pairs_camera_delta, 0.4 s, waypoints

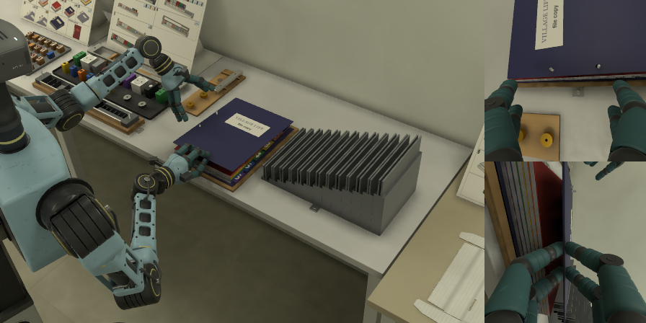R -117 -20 1744, 63 -42 65, 3 -82 -57, 0, tips 19 -6 130, 19 6 130, -19 5 130, -19 -7 130. L -145 -180 1875, 58 69 43, -58 72 -38, 112, tips 19 66 131, 19 -66 131, -19 -66 131, -19 66 131. Base. Camera 1211, -7 -74 -67

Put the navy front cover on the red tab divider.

R: position x=+1 y=-2 z=-1 rotation rx=-1.9 ry=-0.9 rz=+1.3 thumb thumb_x=+0 thumb_y=+6 thumb_z=-3 index index_x=+0 index_y=-11 index_z=-6 middle middle_x=+0 middle_y=-11 middle_z=-6 ring ring_x=+0 ring_y=+10 ring_z=-5 | L: position x=+0 y=+0 z=+0 grip=-14 thumb thumb_x=+0 thumb_y=-12 thumb_z=+0 index index_x=+0 index_y=+12 index_z=+0 middle middle_x=+0 middle_y=+12 middle_z=+0 ring ring_x=+0 ring_y=-12 ring_z=+0 | base forward=+0 left=+0 turn_left=+0.0
